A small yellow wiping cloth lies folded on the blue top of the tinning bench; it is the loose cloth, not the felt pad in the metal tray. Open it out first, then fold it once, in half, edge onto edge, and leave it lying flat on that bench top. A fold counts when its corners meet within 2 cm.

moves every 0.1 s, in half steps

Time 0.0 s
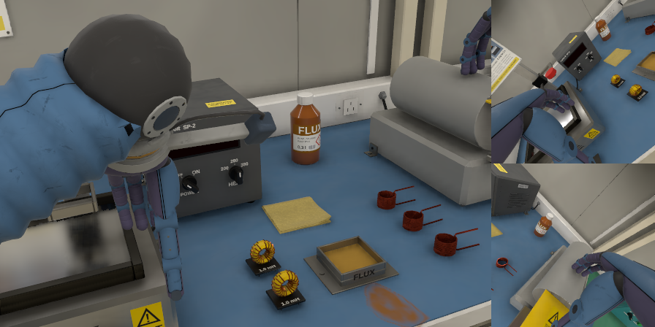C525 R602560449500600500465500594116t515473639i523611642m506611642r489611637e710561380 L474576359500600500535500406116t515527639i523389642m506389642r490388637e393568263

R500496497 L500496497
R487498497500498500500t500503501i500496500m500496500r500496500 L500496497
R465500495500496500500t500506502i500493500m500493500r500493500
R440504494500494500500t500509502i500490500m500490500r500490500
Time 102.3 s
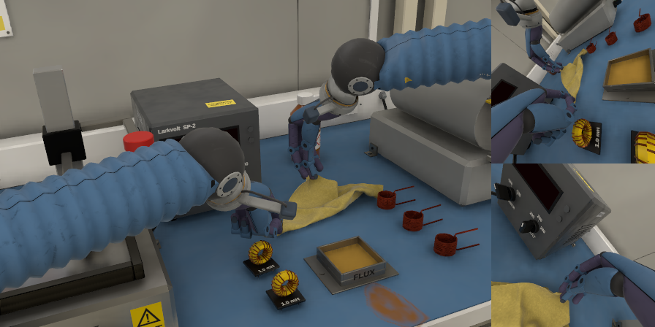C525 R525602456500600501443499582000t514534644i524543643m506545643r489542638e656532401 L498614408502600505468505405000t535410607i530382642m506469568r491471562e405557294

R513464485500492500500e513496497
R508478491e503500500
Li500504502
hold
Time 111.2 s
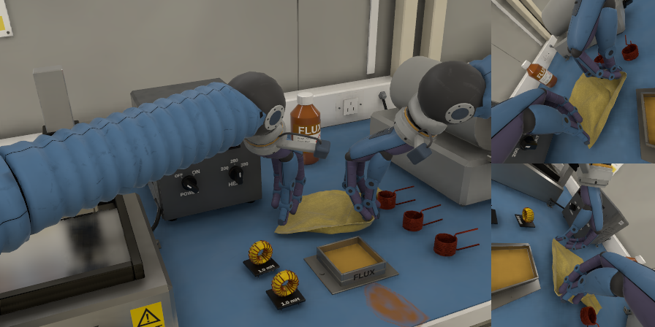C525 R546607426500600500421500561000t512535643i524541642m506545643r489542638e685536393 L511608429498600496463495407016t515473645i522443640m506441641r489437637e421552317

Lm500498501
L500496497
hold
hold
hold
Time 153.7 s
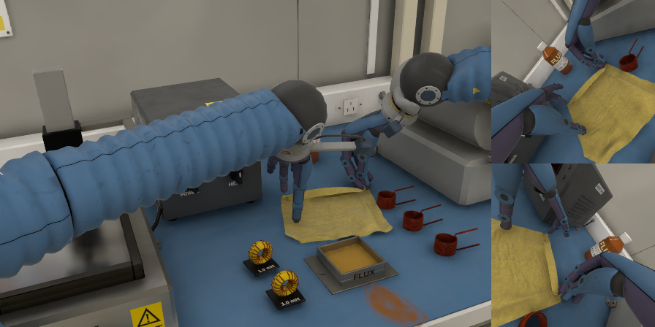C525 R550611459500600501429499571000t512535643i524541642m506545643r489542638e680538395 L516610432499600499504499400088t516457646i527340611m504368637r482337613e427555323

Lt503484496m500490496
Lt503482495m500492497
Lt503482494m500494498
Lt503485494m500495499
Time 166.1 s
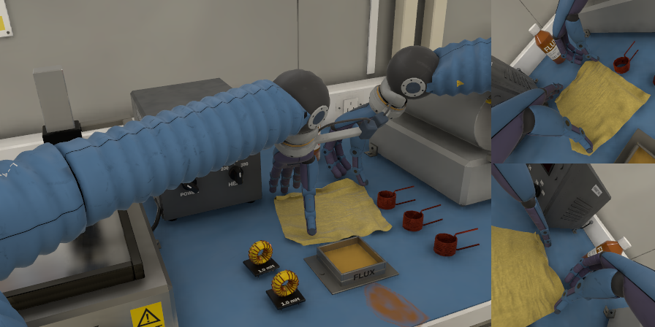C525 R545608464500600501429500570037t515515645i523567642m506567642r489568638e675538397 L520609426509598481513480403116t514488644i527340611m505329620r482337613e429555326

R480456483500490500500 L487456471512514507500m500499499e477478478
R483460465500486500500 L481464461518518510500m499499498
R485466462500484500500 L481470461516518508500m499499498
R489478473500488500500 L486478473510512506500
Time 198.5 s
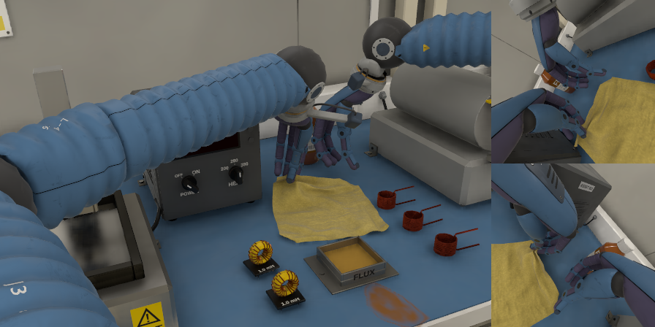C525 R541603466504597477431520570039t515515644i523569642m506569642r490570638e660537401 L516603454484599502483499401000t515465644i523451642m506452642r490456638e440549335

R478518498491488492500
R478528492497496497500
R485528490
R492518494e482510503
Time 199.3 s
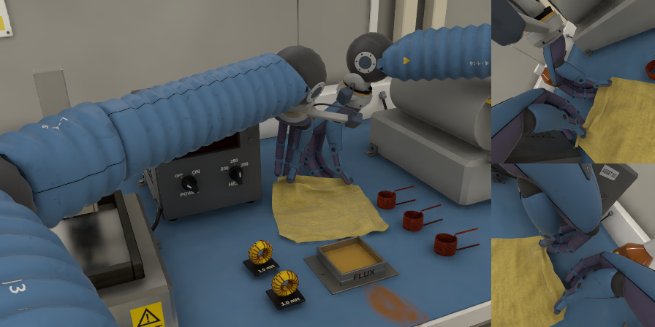C525 R538611464511595472427528563039t515515644i523569642m506569642r490570638e655540402 L516603454484599502483499401000t515465644i523451642m506452642r490456638e440548335

R512496489
R512496489
R510496488
R509494486
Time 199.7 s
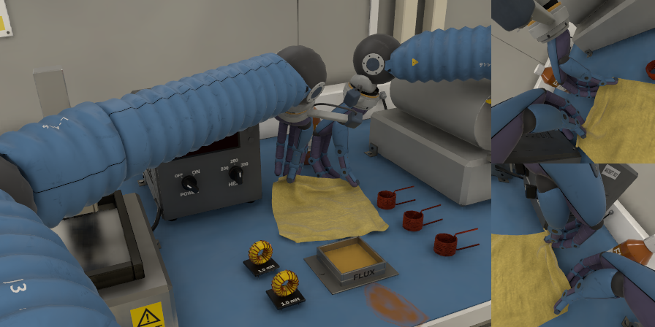C525 R541611462511595472427527563039t515515644i523569642m506569642r490570638e659540401 L516603454484599502483499401000t515465644i523451642m506452642r490456638e440548335

R510496485
R512496486
R510496488
R509496486
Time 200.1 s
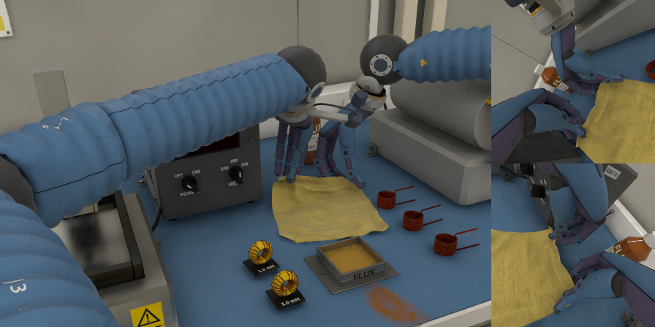C525 R543611459511595472427527563039t515515644i523569642m506569642r490570638e662539401 L516603454484599502483499401000t515465644i523451642m506452642r490456638e440548335

R509496486
R509496489
R506496492
hold
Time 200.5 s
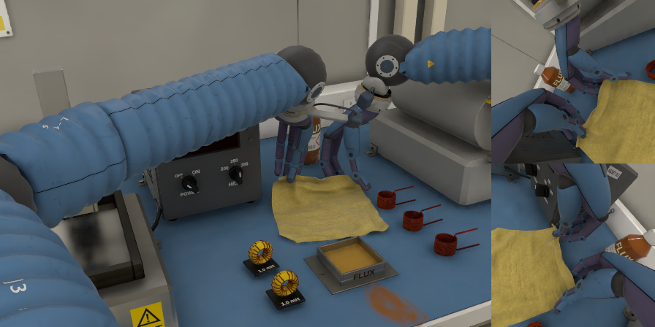C525 R545611458511595472427527563039t515515644i523569642m506569642r490570638e665539400 L516603454484599502483499401000t515465644i523451642m506452642r490456638e440548335

hold
hold
R497496497t500504500i500497500m500497500r500496500
R496498499t500505500i500495500m500495500r500494500
R496498502t500505500m500495500
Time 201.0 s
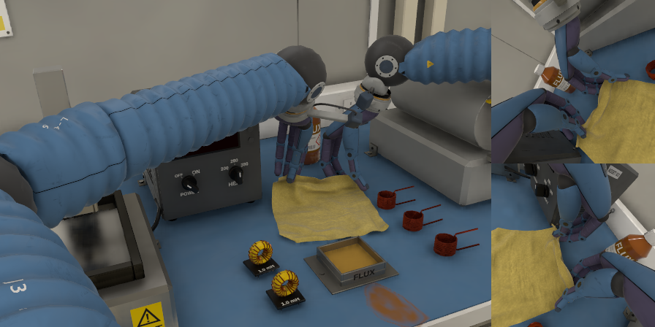C525 R545611458511595472427528563031t515519644i523565642m506565642r490565638e664539400 L516603454484599502483499401000t515465644i523451642m506452642r490456638e440548335

R496498502t500505500i500495500m500495500r500494500
R494496501t500505500i500495500m500495500r500494500
R496496499t499505500i500495500m500495500r500494500
R497496500t499505500i500495500m500495500r500494500
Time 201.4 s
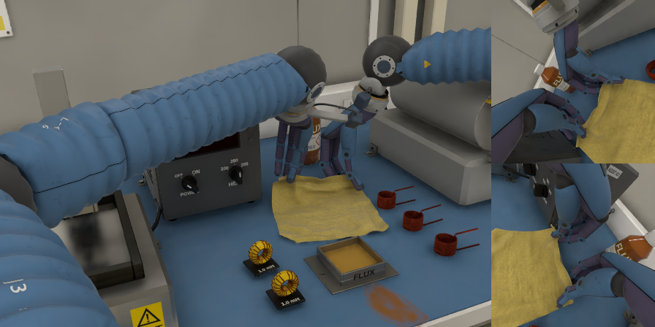C525 R544611458511595472427528563019t515525644i523559642m506559642r490558638e663539400 L516603454484599502483499401000t515465644i523451642m506452642r490456638e440548335

R496498502t500505500i500495500m500495500r500494500
R494498501t500504500i500495500m500495500r500494500
R494496501t500504499i500495500m500495500r500494500
R494496501t500504499i500495500m500495500r500494500
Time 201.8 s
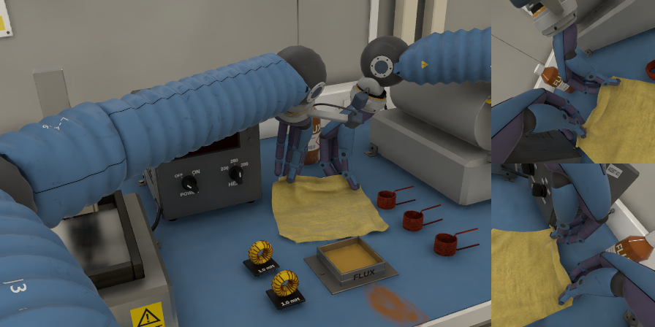C525 R543611459511595472427528563008t515530644i523553642m506553642r490551638e662540401 L516603454484599502483499401000t515465644i523451642m506452642r490456638e440548335

R494496501t500504499i500495500m500495500r500494500
Rt500505499i500495500m500495500r500494500
R497496500t500505499i500495500m500495500r500494499
R496498502t500505499i500495500m500495500
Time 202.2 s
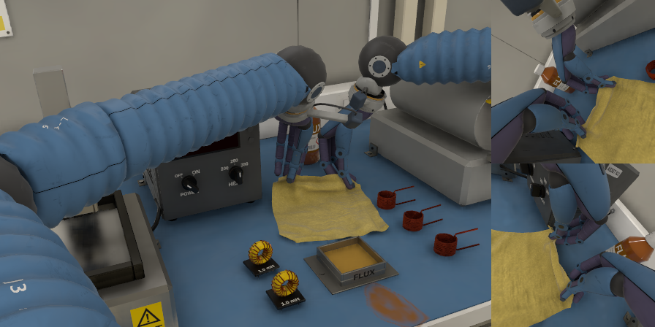C525 R542611460511595472427528563000t515536643i524548643m506548643r490543637e661540401 L516603454484599502483499401000t515465644i523451642m506452642r490456638e440548335

R494498501t500505499i499493499m500494499
Rt500501500i499495499m500496499
Rt501510499i498493496m499496497
Rt501521497i496489494m499494496
Rt502529495i496486492m499492495
hold
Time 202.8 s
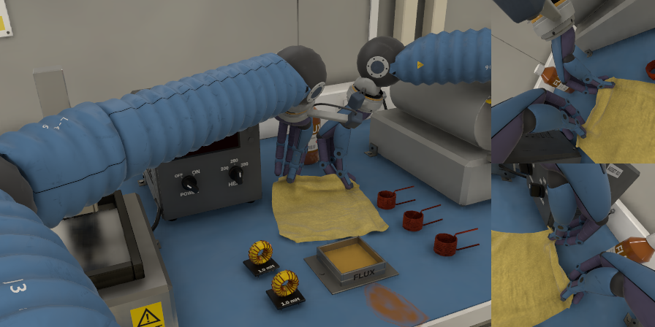C525 R542612460511595472427528563000t514536643i523547643m506547643r490542637e661540401 L516603454484599502483499401000t515465644i523451642m506452642r490456638e440548335

R498490499
R500478500502502501500
R501468498502504501500
R503462500500504503500
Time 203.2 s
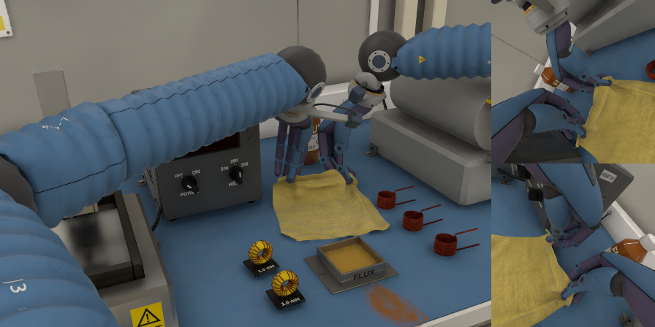C525 R542608461510595472428527564000t514538643i525546643m505547643r490542637e662539401 L516603454484599502483499401000t515465644i523451642m506452642r490456638e440548335

R502460501500504503500e494488501
R502458501500504503500
R500458500502504501500
R500462500502504501500
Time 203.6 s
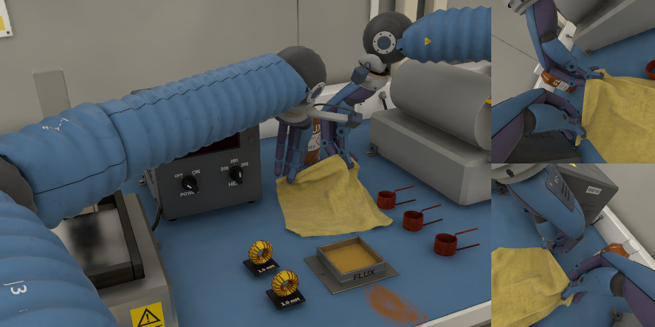C525 R543600461508596472429525566000t514538643i525546642m505547643r490542637e663535400 L516603454484599502483499401000t515465644i523451642m506452642r490456638e440549335

R500472500
hold
hold
R500496497
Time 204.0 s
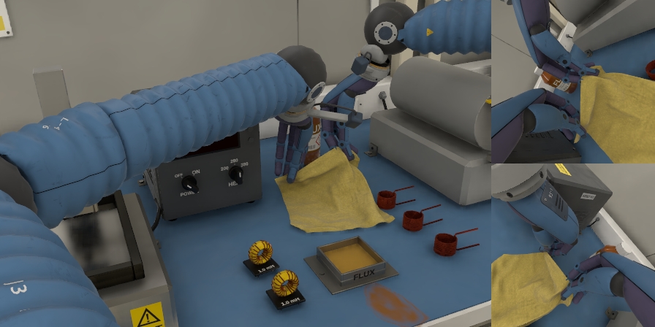C525 R543597462507596472430525567000t514538643i525546642m505547643r490542637e663534400 L516603454484599502483499401000t515465644i523451642m506452642r490456638e440549335

hold
Lt499500500
L497496497496500502500t500504500i500497500m500497500r500495500
L498498499492500501500t500511501i500490501m500490501r500487500
L500498500492500501500t500515501i500486500m500486500r500482501
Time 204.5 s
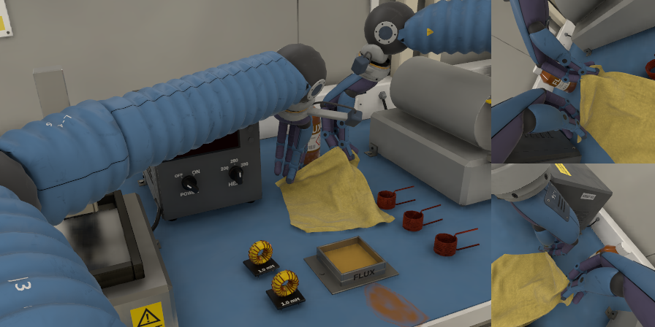C525 R543597461507596472430525567000t514538643i525546642m505547643r490542637e663534400 L516603454484599499483496402006t515469644i523447642m506448642r490451637e441548335

L498498499492502501500m500488500r500489499
L500498497490502502500r500491500
L501498498490502502500
L500498500492500501500
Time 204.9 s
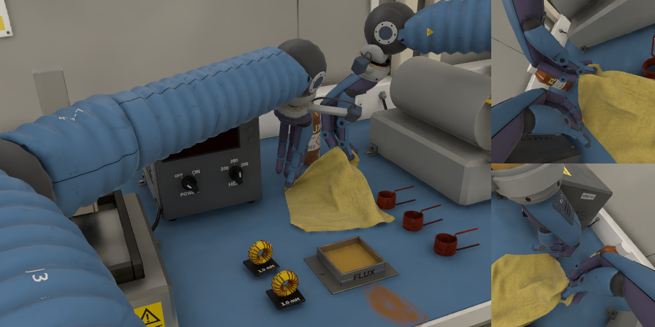C525 R543597461507596472430525567000t514538643i525545642m505547643r490542637e663534400 L516603454482598492482489402030t515481645i523436642m506436642r490436638e444548337

L498498499492500501500r500499500
L498498499492500501500
L498498499493502502500
L500498497496502502500
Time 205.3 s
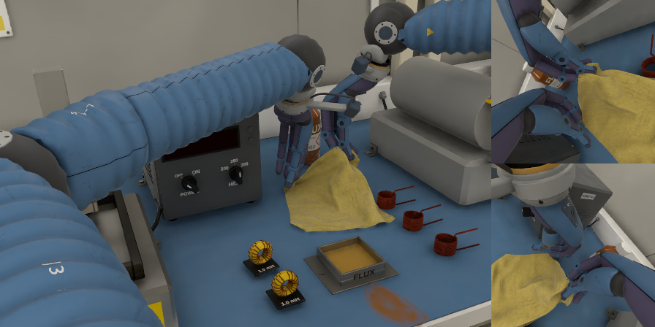C525 R543597462507596472430525567000t514538643i525545642m505547643r490542637e663534400 L516604454482597487482483403030t515481645i523436642m506436642r490435638e446547339

hold
hold
hold
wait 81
L497474485507500498500
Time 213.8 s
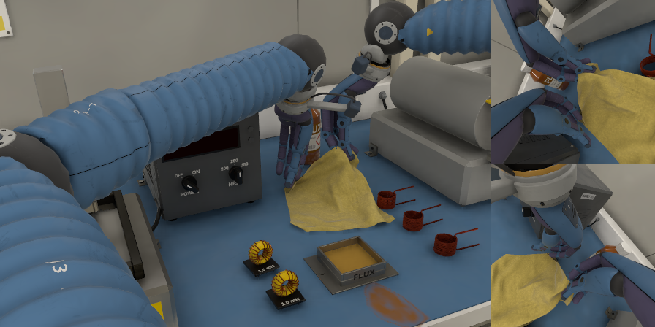C525 R543597462507596472430525567000t514538643i525545642m505548643r490542637e663534400 L516604454481597486481482403030t515481645i523436642m506436642r490435638e446547339

R500496497503502503500 L494452469515500497500e465482473
R501500493512508507500 L489448444518498494500
R505504491522514511500 L484458422516498493500
R508510491527518512500 L476472413513500490500
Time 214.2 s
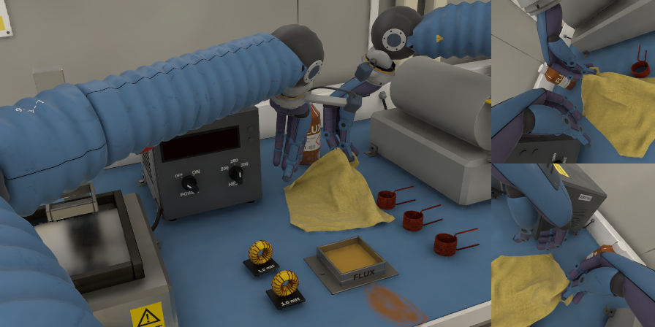C525 R543598461501598480433516572000t514538643i525545642m505548643r490542637e668533398 L514595443485599497482494402030t515481645i523436642m506436642r490435638e434544330

R505508491527518515500 L469478412509502486500
R503510490527516515500 L463486417503502484500e433518431
R503510487528516513500e528504495 L458490426497502485500e440514432
R501508480526520509500e515502497 L462492440496502486500e454514443
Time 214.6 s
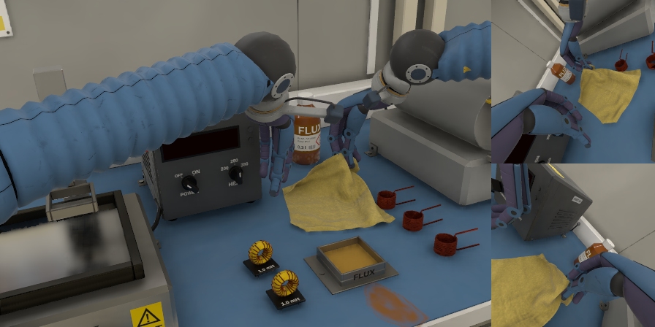C525 R543601461490600501442494581000t514538643i525545642m505548643r490542637e677533396 L507592426495600501480500402030t515481645i523436642m506436642r490435638e418546314

R497504472525524505500 L472492456496500489500
R493506465523524504500 L485496474497500495500
R493508465522522502500
R491508467516518503500
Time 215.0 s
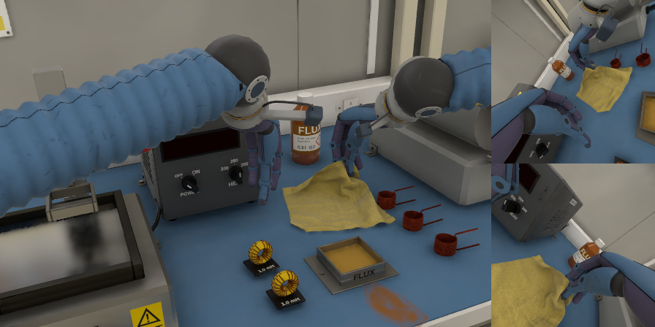C525 R543602456489598518456479587000t514539643i525545642m505548643r490542637e678534396 L503592420500600500480500402030t515481645i523436642m506436642r490435638e413548308

R491508467512514502500
R491508467509512502500
R493506471507510504500
R495502481506506502500
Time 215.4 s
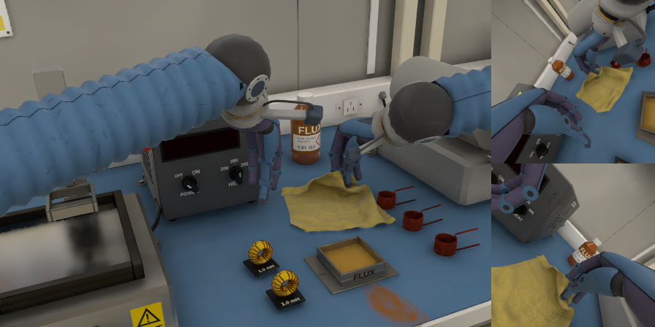C525 R540605449489595528466470589000t514539643i525545642m505548643r490542637e676537397 L503592421499600499480499402030t515481645i523436642m506436642r490435638e414547308

hold
hold
hold
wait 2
R501498498 L501496498
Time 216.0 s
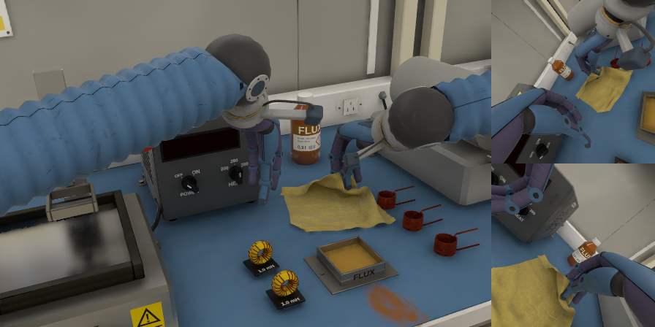C525 R540605449489595529467469589000t514538643i525545642m505547643r490542637e675538397 L503592421499600499480499402030t515481645i523436642m506436642r490435638e414547308

hold
R501498498
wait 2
R497502487502506501500
R495506478504510501500
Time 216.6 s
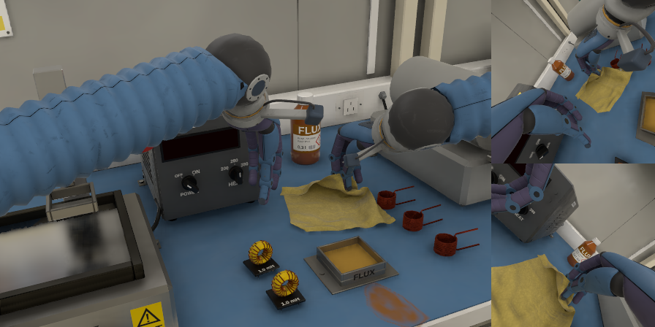C525 R540606448489595530469468590000t514538643i525545642m505547643r490542637e675538397 L503592421499600499480499402030t515481645i523436642m506436642r490435638e414547308

R494510476504510501500
R492510478504510501500
R494514479503508500500
R496516483500506500500
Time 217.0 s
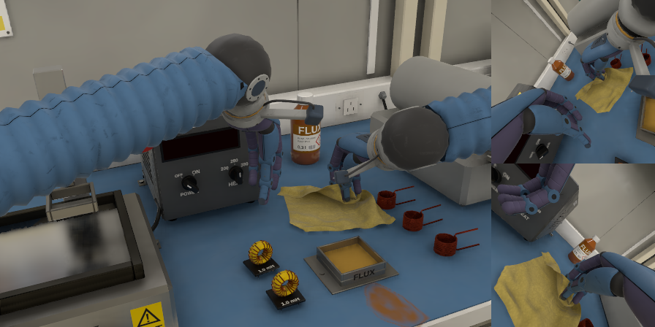C525 R539609444491594533475466591000t514538643i525545642m505547643r490542637e671540398 L503592421499600499480499402030t515481645i523436642m506436642r490435638e414547308

R499510492500504500500
hold
R500496497
hold
hold
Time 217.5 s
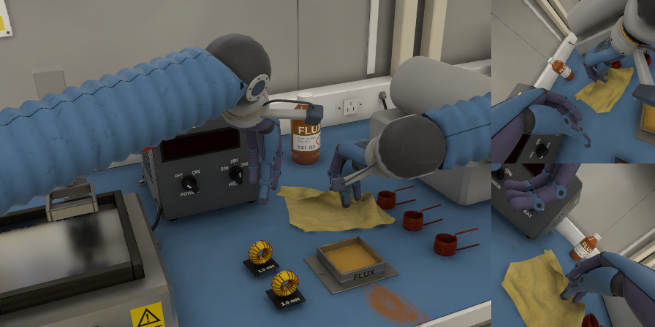C525 R539611443492594533477466591000t514538643i525545642m505547643r490542637e670541399 L503592421499600499480499402030t515481645i523436642m506436642r490435638e414547308

hold
hold
R501498496494500498500t503524496i495488494m500492496r500501501e493496502
R501500493487500497500t502510499i497498497m501500497r499508501e490492502
R501498493483500496500t501489501i500511499m501512499r499520501
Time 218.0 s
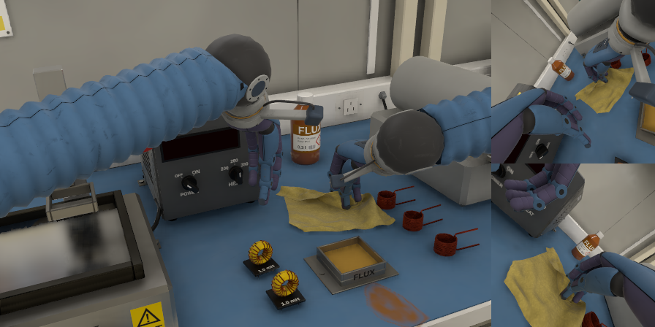C525 R539612442493596527476472593000t514540643i524548642m506550643r489547638e670540399 L503592421499600499480499402030t515481645i523436642m506436642r490435638e414548308

R501494496483500496500t501477501i500517500m500512499r500523500
R501492496483500496500t501473501i500519500m500516500r501516499
R501494496484500494500t500485500i498512501m500510500r501508499
R501494496484500494500t500493499
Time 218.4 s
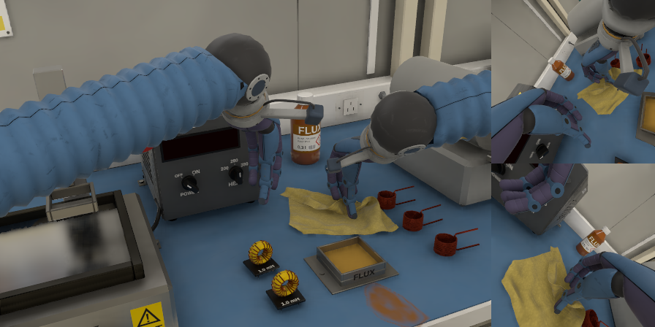C525 R539611441496599516476483596036t515516645i524567642m506566642r490567637e669538399 L503591421499600499480499402030t515481645i523436642m506436642r490435638e414548308

R501494496483500496500t500498500i499500500m500501500
R503492497483500496500t500501500
R501492498485500496500
R501492496485500496500
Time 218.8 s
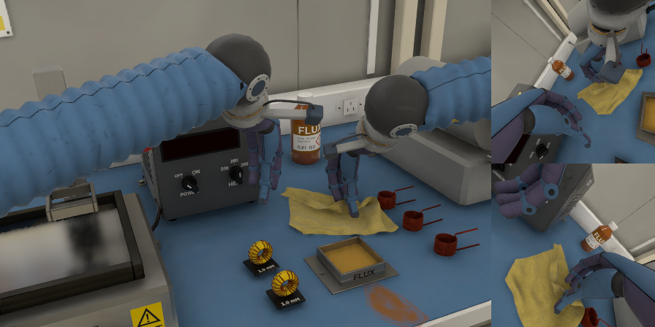C525 R539610439500600502475498597037t515515644i523567642m506567642r490568637e668536399 L503592421499600499480499402030t515481645i523436642m506436642r490435638e414548308

R501492496483500496500
R500492497483500496500
R500492497485500496500
R500492497491500498500
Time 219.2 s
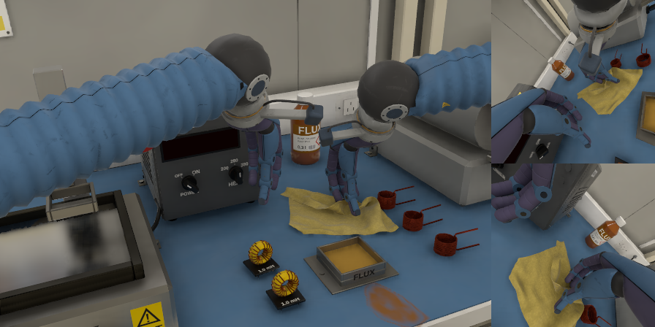C525 R539609438502600491475510596037t515516644i523567642m506567642r490568637e666536399 L503592421499600499480499402030t515481645i523436642m506436642r490435638e414548308

hold
R501496498
hold
R501494498
R500478503e492492501
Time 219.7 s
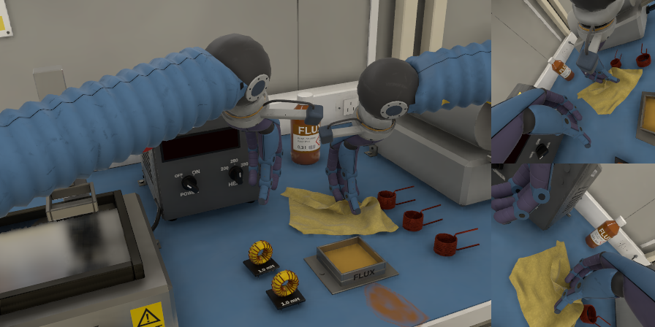C525 R540609438502599490475510596037t515516644i523567642m506567642r490568637e666536399 L503592421499600499480499402030t515481645i523436642m506436642r490435638e414548308

R502460510e493484499
R506452521502496501500e500484497
R513456531502492501500
R519468542504486501500
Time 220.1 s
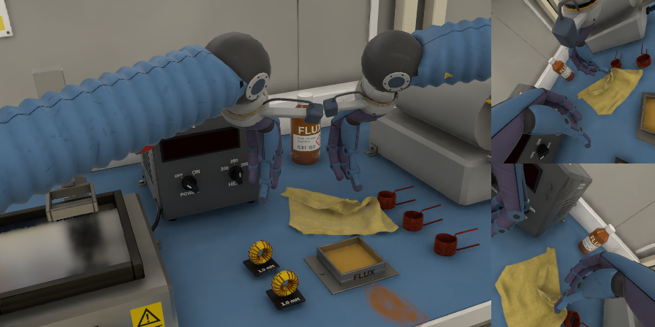C525 R541600444502600491471509595037t515516644i523567642m506567642r490568637e668531398 L503591421499600499480499402030t515481645i523436642m506436642r490435638e414547308

R524482549506484502500
R526484553507482504500
R526482553507482504500 L501494498
R526484550506482502500
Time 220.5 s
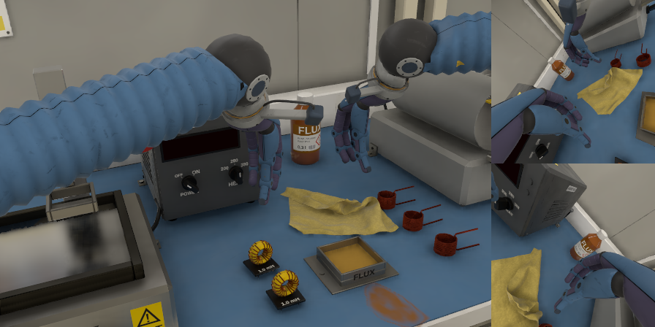C525 R547597456501600496459504591037t515516644i523567642m506567642r490568637e673532397 L503592421499600499480499402030t515481645i523436642m506436642r490435638e414547308

R526486547506484502500
R521488541506486502500
R516490531506490502500
R508492515503494503500
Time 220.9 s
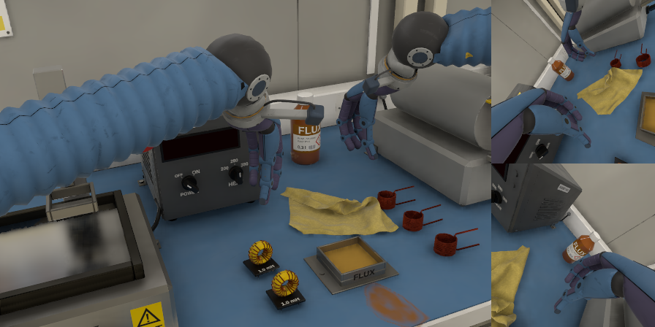C525 R551596464500600500450500587037t515516644i523567642m506567642r490568637e677534396 L503592421499600499480499402030t515481645i523436642m506436642r490435638e414547308

hold
hold
hold
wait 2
R498494499
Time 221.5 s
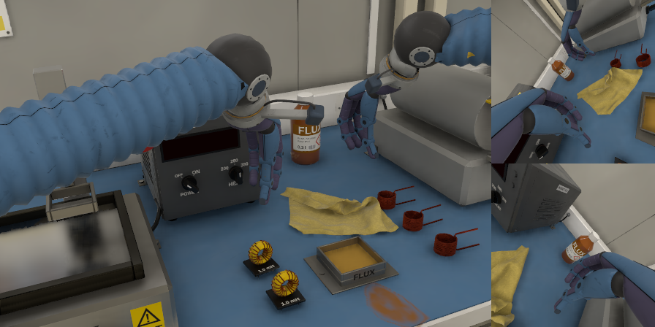C525 R551595465500600500450500587037t515516644i523567642m506567642r490568637e678534396 L503592421499600499480499402030t515481645i523436642m506436642r490435638e414547308

hold
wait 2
Lt505498500i500495501m500499500
Lt536481497i502473503m500483506r500494502
Lt558454481i504434493m500449507r498473505
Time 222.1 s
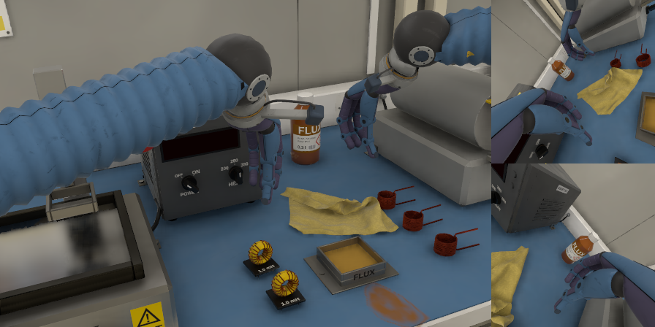C525 R551595465500600500450500587037t515516644i523567642m506567642r490568637e678534396 L503592421499600499480499402032t526476645i524427644m506432644r490434638e414547308

Lt554432461i503418474m499423494r495431496
R500496497 Lt518425448i501438469m498421475r493416476
Lt493445458m498452477r495438472
Lt484471478i500489489m499479485r498478485
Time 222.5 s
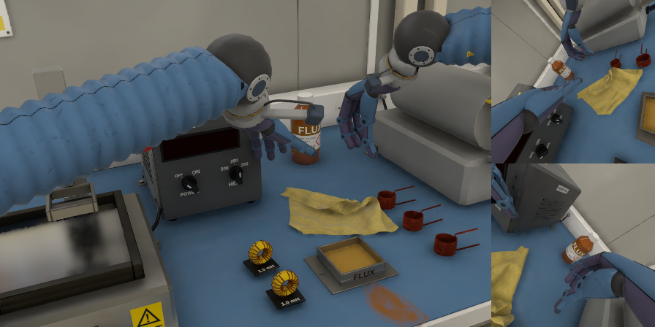C525 R551595465500600500450500587037t515516644i523567642m506567642r490568637e678534396 L503592421499600499480499402035t575391591i527344616m504340629r484351625e414547308

Lt491492495i501497497m500497497r499496496
Lt496504507i501509509m500530517r498506504
Lt492513516i502525521m501601514r502563518
Lt482519519i503528522m501628462r506616485
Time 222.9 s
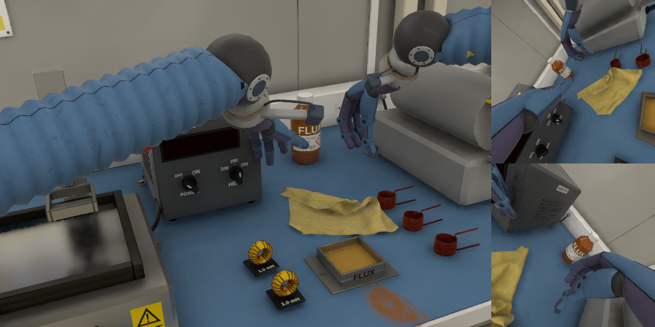C525 R551595465500600500450500587037t515516644i523567642m506567642r490568637e677534396 L503592421499600499480499402008t564388593i528351624m504379646r484367634e414547308

Lt472521513i502530518m501593428r507607436
Lt479516509m501532437r505554427
Lt487506500
Lt496503501m500500491
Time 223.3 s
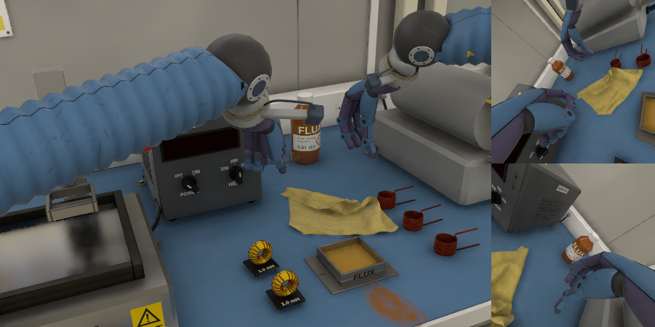C525 R551595465500600500450500587037t515516644i523567642m506567642r490568637e678534396 L503592421499600499480499402000t537409607i530381641m506471574r491474569e414547308

Lm500498494r500498493
Rt505503501i501505501m500501501 Lt499502501r500498494
Rt536518498i502527502m500514504r499506502
Rt559547482i503562493m500553505r498530505
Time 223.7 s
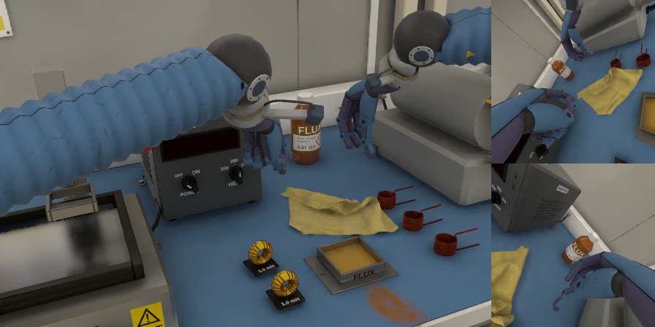C525 R551595465500600500450500587037t519517645i523571643m506568643r490568637e678534396 L503592421499600499480499402000t535410607i530381642m506469568r491472562e414547308

Rt555571460i503575477m499580492r496562498
Rt518578447i502562467m498578477r494577479 Lt500500499
Rt494555457i500528479m498545477
Rt486527478i500512488m499516488r497524484
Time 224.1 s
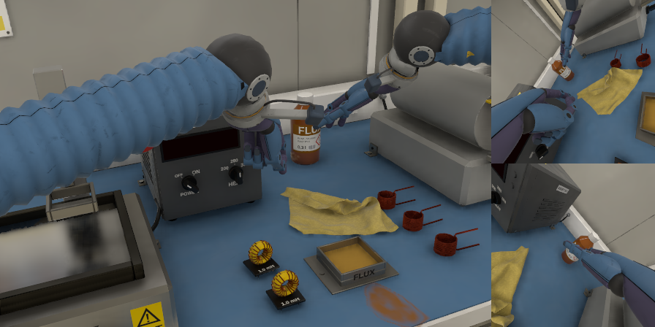C525 R551595465500600500450500587036t577608591i527657615m504662628r484650624e678534396 L503592421499600499480499402000t534410607i530381642m506469568r491472561e414547308

Rt492507496i500502498m500501499
Rt495495508i502493508m500473516r500489508
Rt489487517i502478519m500403516r503431522
Rt479481519i503472522m501371466r508381487
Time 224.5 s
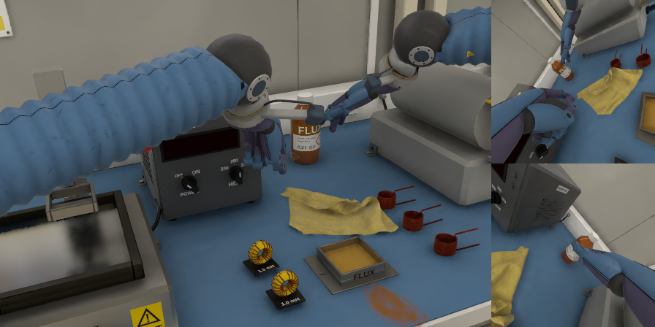C525 R551595465500600500450500587013t565610594i528650623m504625646r483632634e678534396 L503592421499600499480499402000t534410606i530381642m506469568r491472561e414547308

Rt471481513i502472518m502406423r508394436
Rt479488505i501481510r506447427
Rt490494501i499488505m500499470
Rt496497500i499495502m500501493
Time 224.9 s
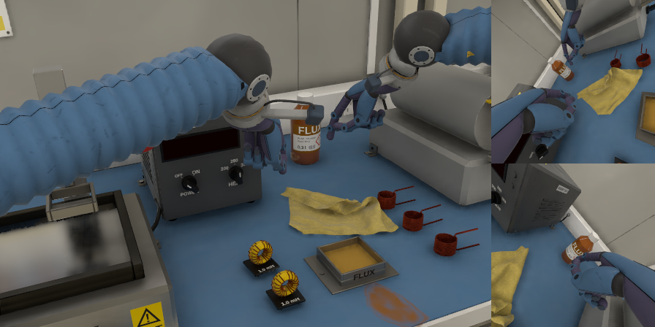C525 R551595465500600500450500587000t537592607i530620641m506530570r491526568e678534396 L503592421499600499480499402000t534410606i530381642m506469568r491472561e414547308

Rr500502493
R500498484t498499500r500500497 L511502493501502498500
R502500463503498500500r500500497 L528514485504508498500
R506504443504496501500r500501498 L546526479504512498500
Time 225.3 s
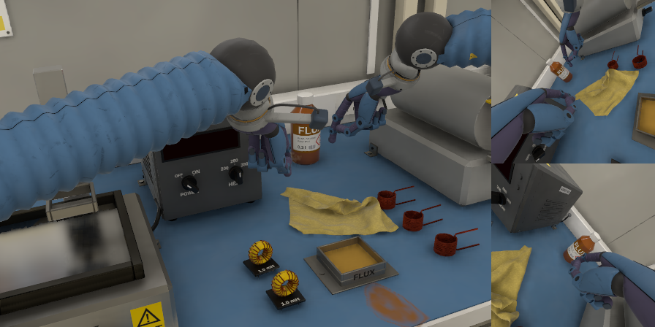C525 R551596461500600501449499586000t535590607i529618642m506531568r491527563e679534395 L506593419500600500477500403000t534410606i530381642m506469568r491472561e414549308

R508506428503494503500e529504490 L559532473506514499500
R508506421503494503500e530502489 L566536471507516498500e510528513
R507508417503494503500e526508491 L566540471507518498500
R505506419505496504500e523508491 L550542477504514498500
